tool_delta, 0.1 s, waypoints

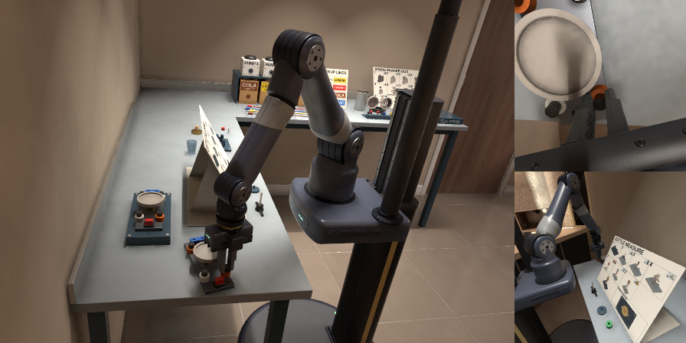R -11 636 769, 0 100 -1, 85 0 52, 15. Base. Camera 676, 5 43 90, 99 -11 0

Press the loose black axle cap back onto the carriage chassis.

R500500498500500500485 B501500500
